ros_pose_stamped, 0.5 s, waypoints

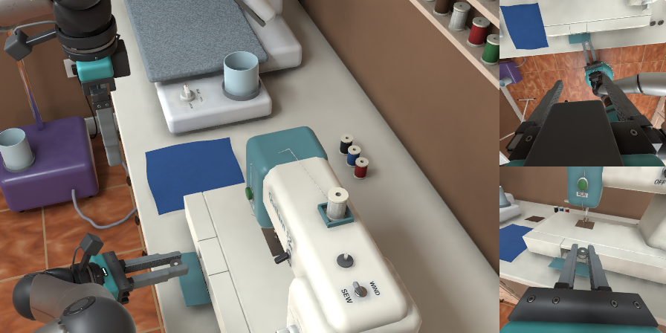R 421 157 114, 94 20 -28, 20 -98 -1, 19. L 358 181 396, 0 0 -100, 0 -100 0, 80. Camera 362 -471 935, 21 69 -69, 96 -29 -1
right_pose: {position: {x: 0.4210, y: 0.1570, z: 0.1137}, orientation: {x: -0.796, y: -0.080, z: -0.597, w: 0.064}}
right_gripper: {position: 0.0188}
left_pose: {position: {x: 0.3583, y: 0.1806, z: 0.3961}, orientation: {x: -1.000, y: -0.001, z: 0.000, w: 0.000}}
left_gripper: {position: 0.0800}

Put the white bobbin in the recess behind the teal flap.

right_pose: {position: {x: 0.4237, y: 0.1769, z: 0.0519}, orientation: {x: -0.797, y: -0.077, z: -0.596, w: 0.062}}
right_gripper: {position: 0.0000}
left_pose: {position: {x: 0.3583, y: 0.1805, z: 0.3961}, orientation: {x: -1.000, y: -0.001, z: 0.000, w: 0.000}}
